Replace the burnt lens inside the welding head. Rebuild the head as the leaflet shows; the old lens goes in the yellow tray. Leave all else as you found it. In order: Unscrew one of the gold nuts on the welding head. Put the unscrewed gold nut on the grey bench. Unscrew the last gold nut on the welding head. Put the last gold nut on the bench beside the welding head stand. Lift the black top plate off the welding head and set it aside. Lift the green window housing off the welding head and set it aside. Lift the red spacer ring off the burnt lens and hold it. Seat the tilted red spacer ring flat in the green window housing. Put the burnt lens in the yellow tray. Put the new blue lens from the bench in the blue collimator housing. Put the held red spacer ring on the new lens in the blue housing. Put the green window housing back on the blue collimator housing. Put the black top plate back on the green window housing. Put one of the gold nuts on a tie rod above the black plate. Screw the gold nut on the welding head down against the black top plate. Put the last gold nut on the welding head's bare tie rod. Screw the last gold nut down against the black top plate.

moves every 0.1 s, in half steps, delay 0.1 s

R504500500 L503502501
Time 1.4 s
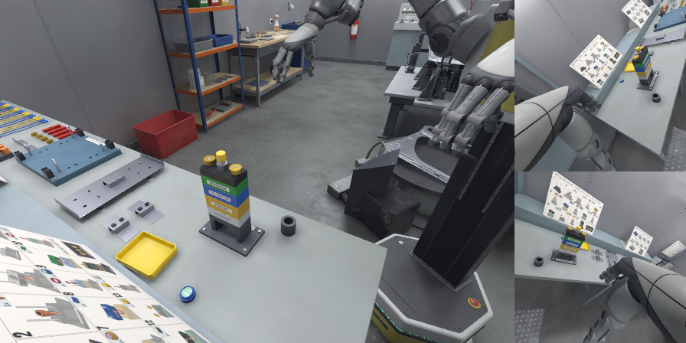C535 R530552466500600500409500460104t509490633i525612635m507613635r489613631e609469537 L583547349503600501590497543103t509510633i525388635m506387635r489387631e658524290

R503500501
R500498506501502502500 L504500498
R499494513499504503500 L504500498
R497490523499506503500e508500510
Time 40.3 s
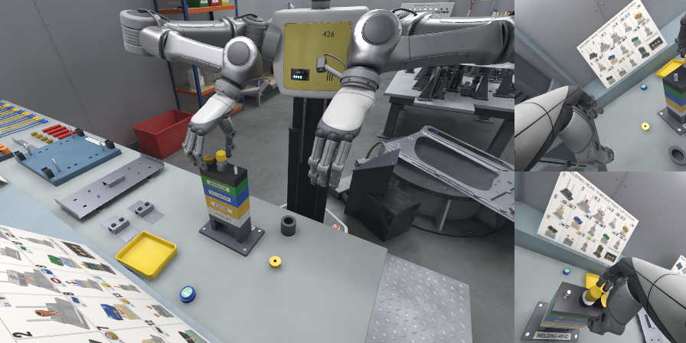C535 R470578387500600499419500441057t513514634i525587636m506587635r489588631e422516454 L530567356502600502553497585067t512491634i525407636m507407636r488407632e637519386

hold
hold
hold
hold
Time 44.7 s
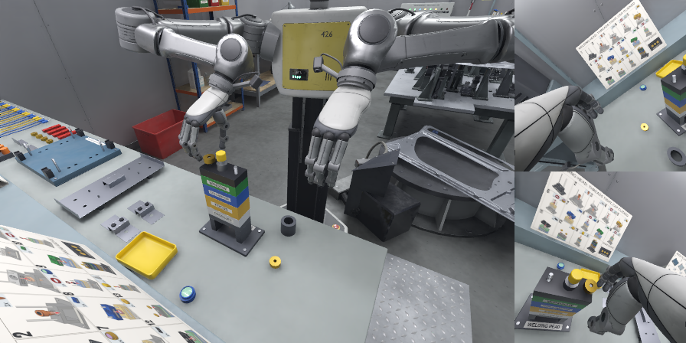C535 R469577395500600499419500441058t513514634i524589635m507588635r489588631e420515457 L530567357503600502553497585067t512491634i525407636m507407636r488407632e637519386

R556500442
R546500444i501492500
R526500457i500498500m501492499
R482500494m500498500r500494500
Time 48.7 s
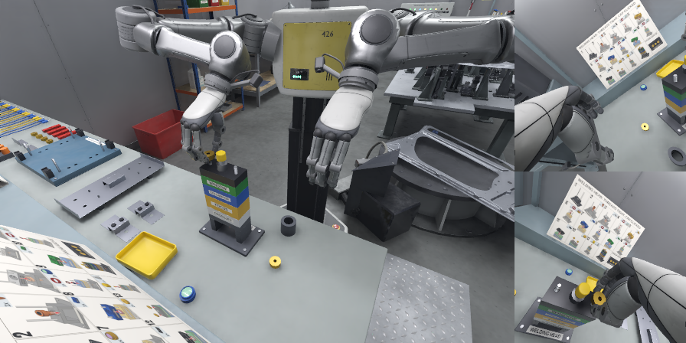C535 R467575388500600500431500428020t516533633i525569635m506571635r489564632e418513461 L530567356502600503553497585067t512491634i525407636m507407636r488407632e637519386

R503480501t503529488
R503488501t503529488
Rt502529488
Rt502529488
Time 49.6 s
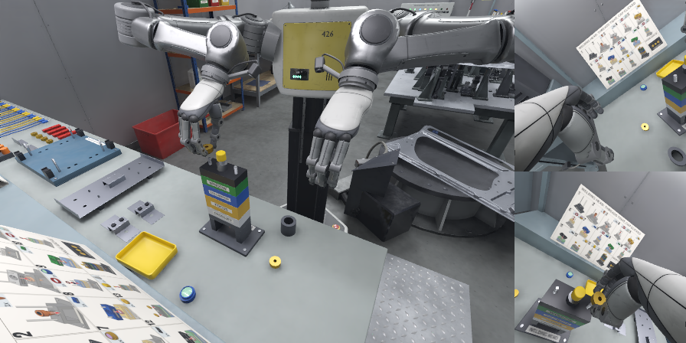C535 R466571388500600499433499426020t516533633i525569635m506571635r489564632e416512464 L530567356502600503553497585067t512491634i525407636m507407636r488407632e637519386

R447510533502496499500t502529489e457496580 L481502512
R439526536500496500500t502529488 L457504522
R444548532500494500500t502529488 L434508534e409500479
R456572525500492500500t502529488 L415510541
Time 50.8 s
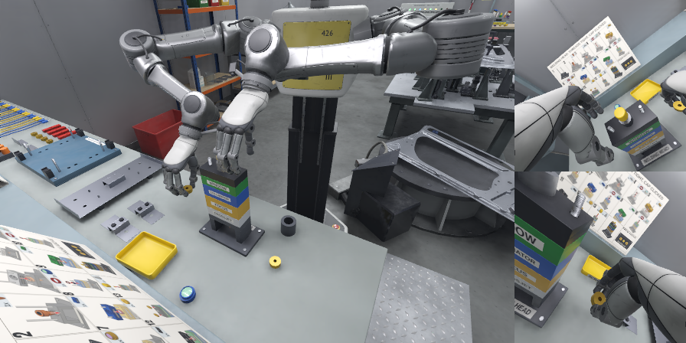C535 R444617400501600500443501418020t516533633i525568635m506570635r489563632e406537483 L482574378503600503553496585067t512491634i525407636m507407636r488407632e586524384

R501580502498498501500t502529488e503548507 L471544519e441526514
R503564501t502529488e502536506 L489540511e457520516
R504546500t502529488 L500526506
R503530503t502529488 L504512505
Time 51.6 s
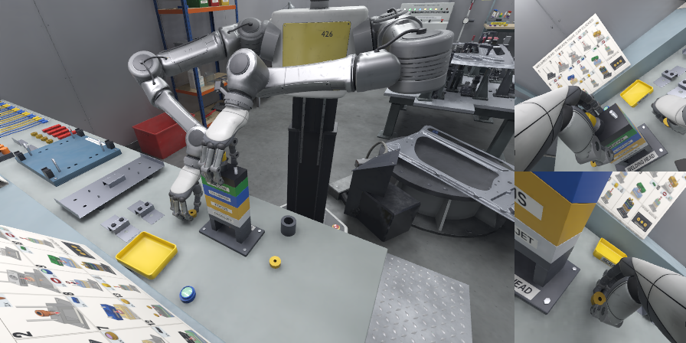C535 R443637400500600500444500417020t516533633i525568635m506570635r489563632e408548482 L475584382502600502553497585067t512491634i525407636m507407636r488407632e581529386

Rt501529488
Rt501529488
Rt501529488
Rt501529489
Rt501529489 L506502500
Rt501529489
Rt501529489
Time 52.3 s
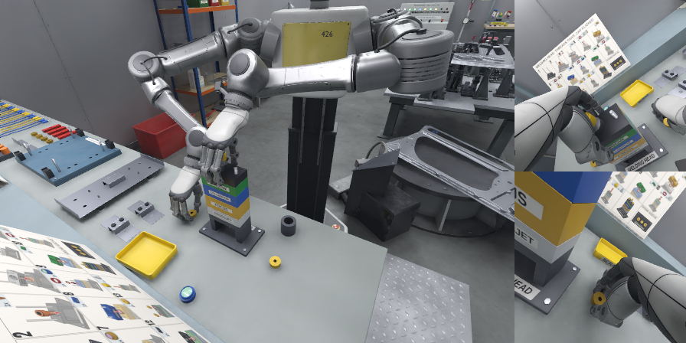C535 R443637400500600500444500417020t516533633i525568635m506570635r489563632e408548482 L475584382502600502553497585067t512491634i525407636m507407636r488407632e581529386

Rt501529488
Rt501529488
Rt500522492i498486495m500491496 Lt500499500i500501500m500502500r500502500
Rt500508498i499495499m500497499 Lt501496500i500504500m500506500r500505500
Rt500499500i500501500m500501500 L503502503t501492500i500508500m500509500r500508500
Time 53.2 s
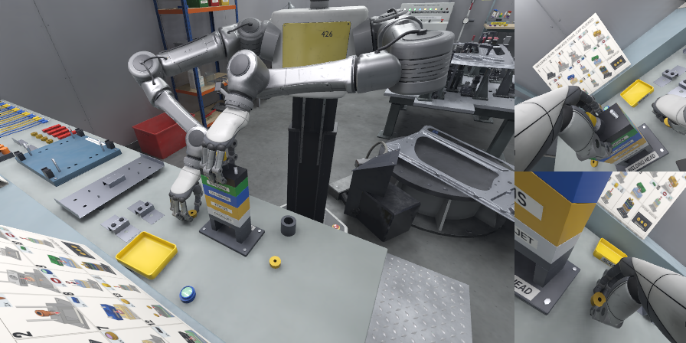C535 R443637400500600500444500417025t515531634i526570636m506572635r489565632e408547482 L475584382502600502553497585049t513482635i525417636m507416636r488416632e581529386

R499460503t499492500i500507500m500507500r500509500 Lt502473494i498515497m500510498r500504499
R492444506t498491500i499509500m500509500r500514500 Lt505457485i498525493m500516496r500506499
R480428510t498490500i499511500m500510500r500515500e481438534 Lt505453481i498528492m499516495r500507499
R469422515t498490500i500511500m500510500r500514500 Lt505454482i498528492m499518495
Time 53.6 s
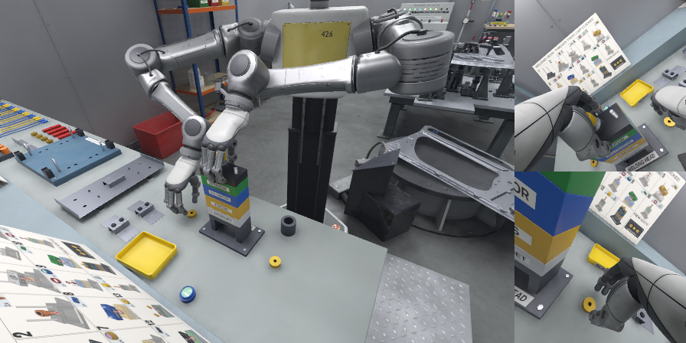C535 R440625401500600499444499417044t514521634i525580636m506582636r489580632e406539486 L475584382502600502553497585045t514479634i525418635m507417635r488417631e581529386

R458418519t498490500i500511500m500511500r500512500 L503494503t504457484i498526493m499517495
R450418521t499491500i500509500m500508500r500509500 L503488503t503463487i498523494m500515496r500505500
R448418521m500504500 L503476503t502469491i498519496m500512497
R452416520 L503464503t501477495i499515498m500510498r500503500
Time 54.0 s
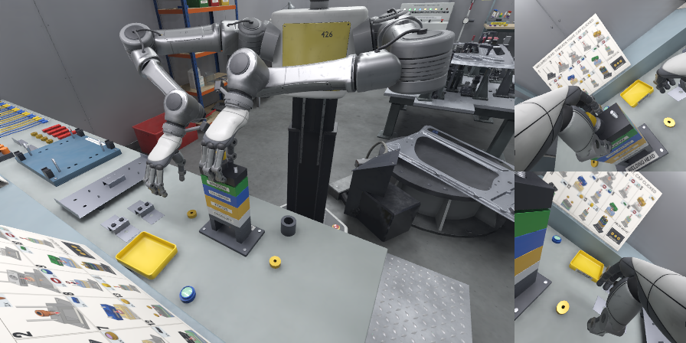C535 R429607405500600499444500417066t512510634i525592636m506593636r489592632e402524497 L475582382502600503553497585046t514480634i525418635m507417636r488417631e581528386

R459414515 L503456503t501481496i499512498m500508498
R464410508e502442547 L503454503t500484497i500510498
R476408499e505450533 L503460503t500486498i499509499m500507499
R487406490e505458524 L505472502t501481496i499511498m500508498
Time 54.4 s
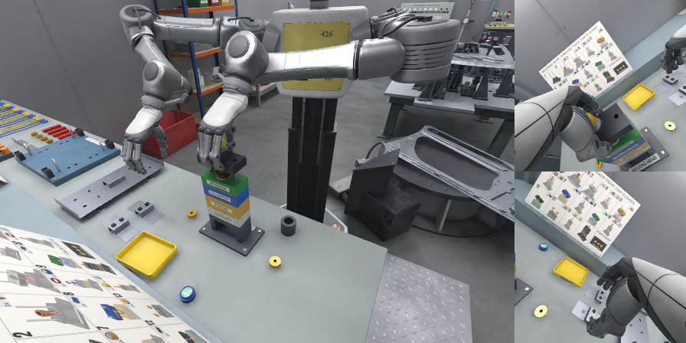C535 R421587407501600499444500417067t512509634i525593636m506593636r489593632e403512506 L475573382502600503553497585047t513481634i525418635m507418636r488417631e582523386

R493412488e506466515 L505482502t502471493i499516497m500510498r501504499
R495418487 Lt502467491i499517496m500511497
R499438492 Lt503466491i499518496m499512497r500504499
R500460496 Lt503466491
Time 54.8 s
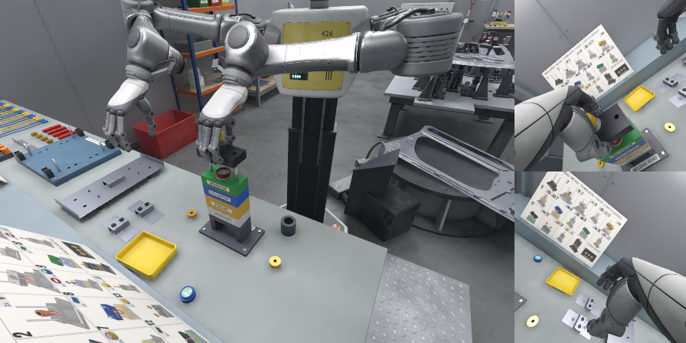C535 R419570404500600499444500417067t512509634i525593636m506593636r489593632e404505508 L475571382502600503553497585046t513481634i525419635m507418636r489418631e582522386

R502480499 Lt502468491m499511497
Lt502470492i498516496
Lt502472493i499515497m500510497
Lt502474494i499514497m500509498r500503500
Lt501475495i499513498
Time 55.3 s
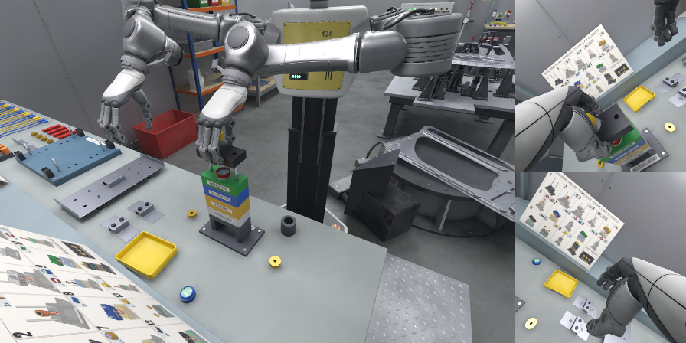C535 R418568404500600499444500417067t512509634i525593636m506593636r489593632e404505508 L475571382502600503553497585046t513481634i525419635m507418636r488418631e582522386

Lt501475495
R506500500 Lt501476495i499512498
Lt501477495m500508498
Lt501477495
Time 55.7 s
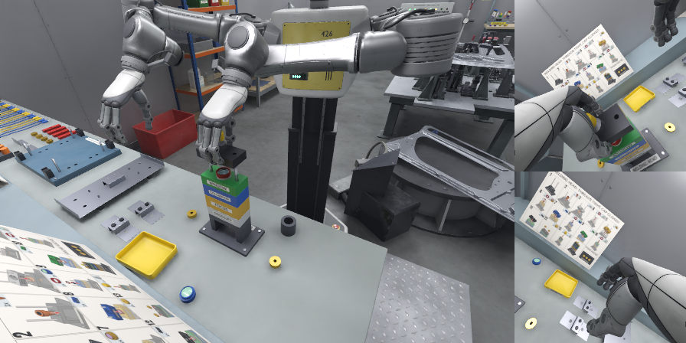C535 R418568404500600500444500417067t512509634i525593636m506593636r489593632e404505508 L475571382502600503553497585046t513481634i525419636m507418636r488418631e582522386

Lt501477495
Lt501475495i499513498m499509498
R505502502 Lt501474494i499513497
L512498497t502474494
R505500502 L525500487t501475494
R513500499 L546498475t502473494r500504499
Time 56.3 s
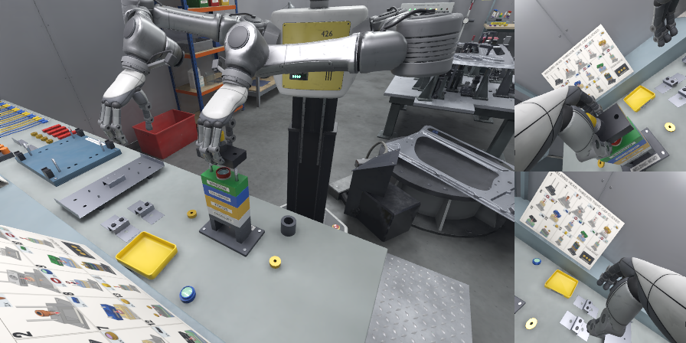C535 R418568404500600499444500417067t512509634i525593636m506593636r489593632e404505508 L476571381502600502553497585046t513481634i525419635m506418636r488418632e584522385

R527500493 L566496462t502472493i499514497e536496492
R550502484 L583498450t502472493i499515497e554494490
R572504475e502508458 L592500445t502472493e562498492
R589508470e506506441 L592506445t502472493e560504494
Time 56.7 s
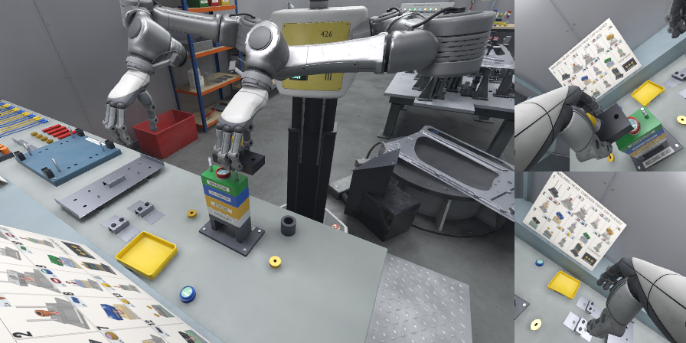C535 R426568401500600499444500417067t512509634i525593636m506593636r489593632e405506500 L491571372502600502553497585046t513481634i525419635m506418636r488418631e601522382

R599508468e509508433 L586516447t501473494e553510498
R602512469e515514427 L578538453t501473494e546522501
R604510468 L569554458t501473494i499514498e535532501
R604510468 L565572462t501474494e526542500
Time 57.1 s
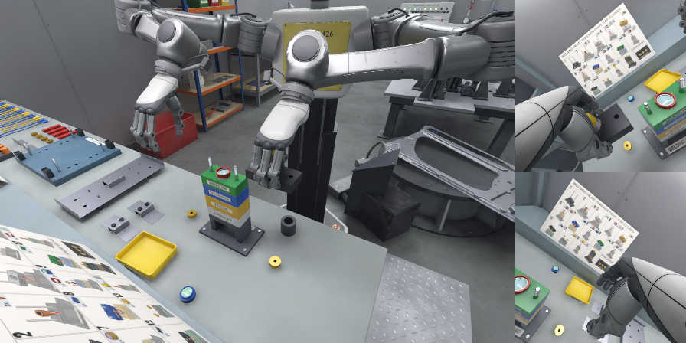C535 R446570394500600500444500417067t512509634i525593636m506593636r489593632e409507481 L508577360502600502553497585046t513481634i525419635m506418636r488418631e618526382

R603512466 L563580463t501475495i499513498e523548503
R595518469 L560582467t501476495r500503499e524548505
R584526472 L557584470t501477495i499512497m500508498e518546506
R566544477 L549590473497498499500t501478496i499511498e507552506
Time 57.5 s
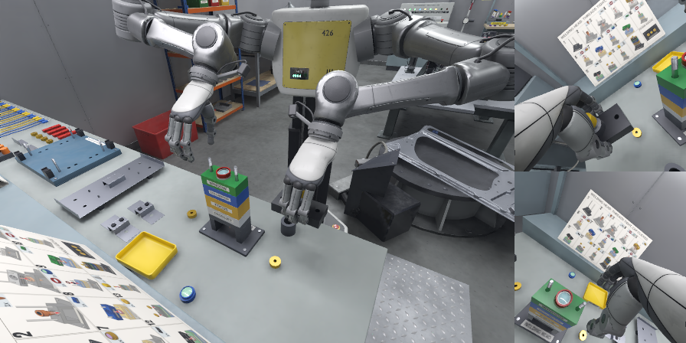C535 R467573386500600500444500417067t512509634i525593636m506593636r489593632e418511462 L521595352503600503553496585046t513481634i525419636m506418636r488418631e628537384

R546556481 L542592476t501478496r500502500e499556507
R529562486 L535596481t501476495i499512498e495560509
R518558492 L530598483t501475495e491562510
R512542497 L523592488t501475495r500503499e484558509
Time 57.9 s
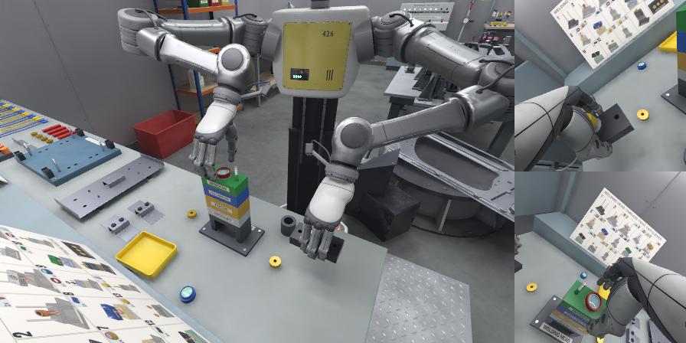C535 R476585382500600500444500417067t512509634i525593636m506593636r489593632e422519454 L530616347503600502552497585046t513481634i525419636m506418636r488418631e632549387

R507524501 L517582495t501475495e480552508
R505510502 L510564498t501476495e477544507
R503506503 L506548500t501476495e474534504
L503534501t501476495e475524502
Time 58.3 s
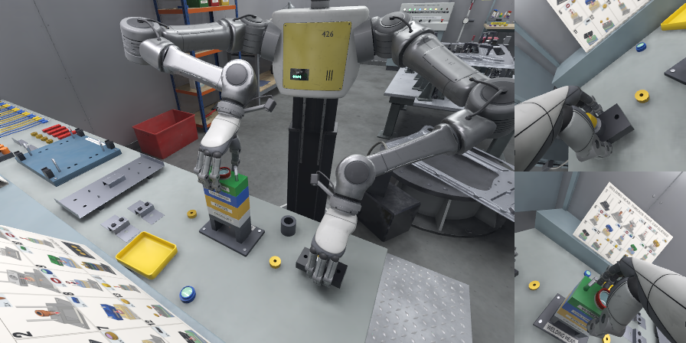C535 R477590382500600500444500417067t512509634i525593636m506593636r489593632e422521453 L532633345503600502552497585046t513481634i525419636m506418636r488418631e631558389

R503502501 L503518501t501476495e476514499
L503508503t501476495
Lt501476495
Lt501475495
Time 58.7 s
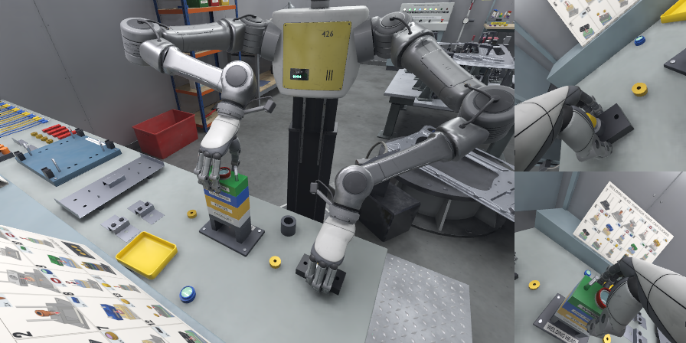C535 R476590382500600500444500417067t512509634i525593636m506593636r489593632e422522453 L532636345503600502552497585046t513481634i525419636m506418636r488418631e631560390

L501500502t501475495i499513498m500509498
Lt501475495
Rt501505500i500497500m500496500r500497500 L503502501t500487498i499507499m500504499r500501500
R503502503t501508500i500494500m500493500r500494500 L503502501t500499500i500499500m499500500r500499500
Rt502511501i500491500m500490500r500491500 Lt500501500m500499500
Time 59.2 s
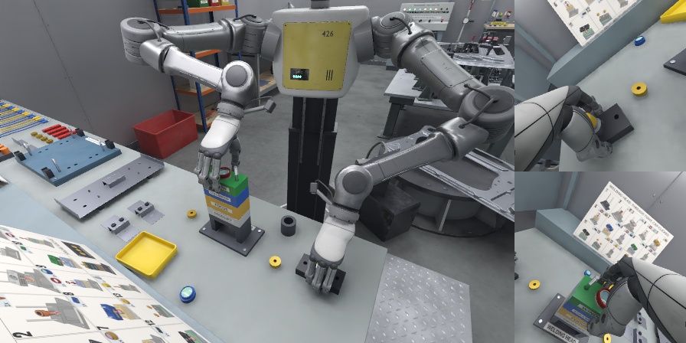C535 R476590382500600500444500417060t513513634i525590636m506589636r489590632e422522453 L532636345503600502552497585048t513482634i525418636m506418636r488417631e631560390

Rt502509501i500490500r500490500 Li500499500m500499500r500499500
R503500501t500503500i500495500m500499500r500495500 L503496501i500499500m500499500r500499500
Rt500507499i500495499m500496499r500498499 L503486501t500501500m500498500r500498500
Rt502526493i499485497m500490498r500495499 L503468503t499504500i500496500m500495500r500495500
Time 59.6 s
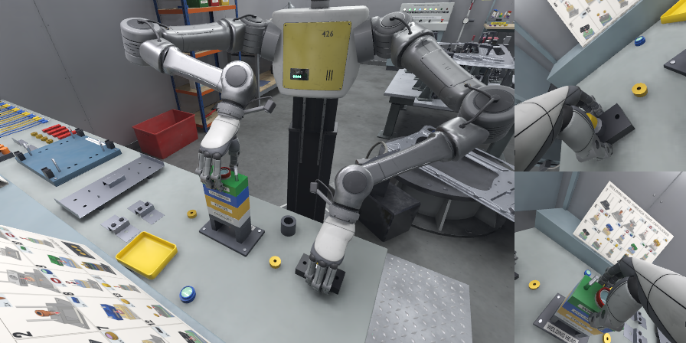C535 R476590382500600500444500417047t514520634i525582636m506584636r489583632e422522453 L532635345503600502552497585051t513484634i525417636m506416636r488416631e631560389

Rt505543485i498475494m500485496r500493499 L503446503t499506500i500493500m500493500r500492500
Rt505543483i498474493m500485496 L503426503t499507500i500491500m500492500r500491500e491448482
Rt504537486i498477494 L500412506m500495499
R502502504t503530491i498481496m500488498r500495499 L501404508t500502499r500499500
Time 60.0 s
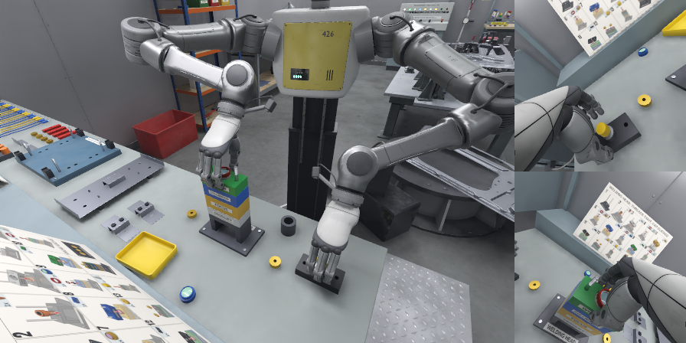C535 R477590382500600499444499417041t514524634i525581635m507581635r489582631e422521453 L532620346503600501552498585067t512491634i525408636m506407636r488406631e634550387

R502496504t502524493i498485497m500490498r500496499 L501398513
R502486506t501518496i499489498m500492498r500497499 L500394515503502501500e493428488
R502472506t501513498i499491499m499494499r500498500 L501396519e486426488
R502456506t501510498i499493499r500498500 L503396523e485432491
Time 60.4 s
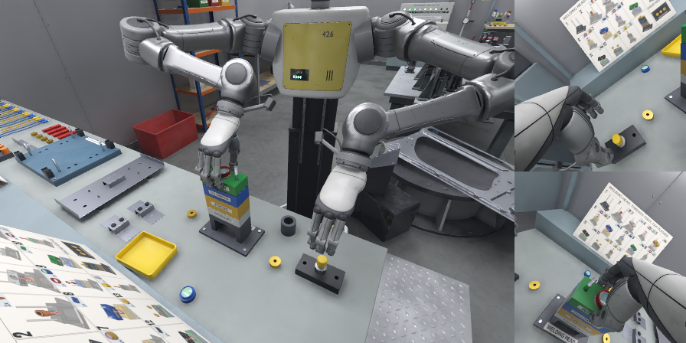C535 R476588382501600500444500417044t514522634i525582635m507582636r489583631e422520454 L532597348502600502553497585068t512491633i525407636m506407635r488407631e637535386

R502446506t501508499i499494500m500495499r500499500 L501396528e484434492
R502442506t501508499i499494499 L501400530
R502440504t502512498i499491499m500493498 L501404528
R503448503t502519496i499487497m499491497r500497499 L499422524
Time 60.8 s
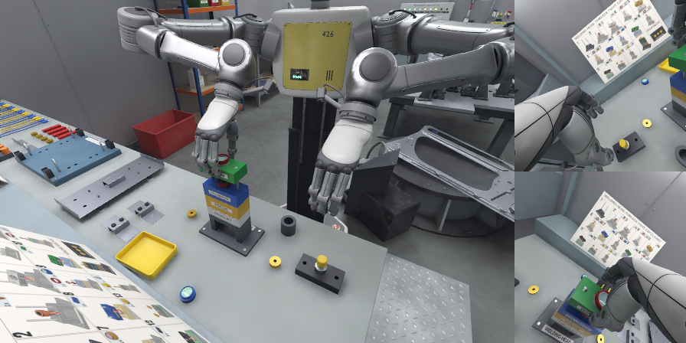C535 R476577382501600500444500417047t514520634i525583636m507583636r489584632e422513455 L531575354502600502553497585068t512491633i525407636m506407635r488407631e638522386

R503458503t503522495i499486497m499490497 L501446517
R505472502t501519495i499486497r500497500 L503470507
Rt498490502i500505502m500500501 L503490503
Rt498487502i500506502
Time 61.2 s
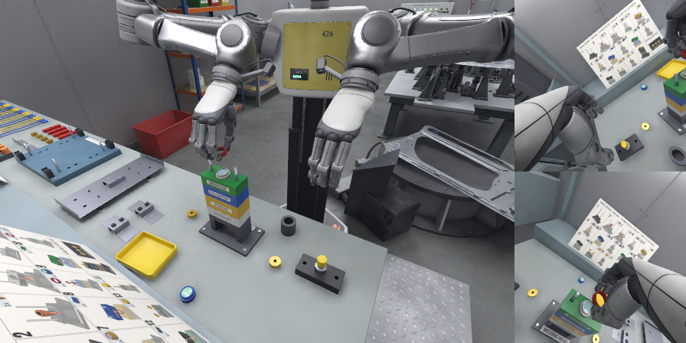C535 R476570382500600499444500417030t515531633i525575635m506579635r489580631e422510456 L531567356502600502553497585068t512491633i525407636m506407635r488407631e638517387

Rt498487502i500506501
Rt499496501i500501500
Rt500501500 L503500503
R503500503t500502500i500501500m500502500r500502500
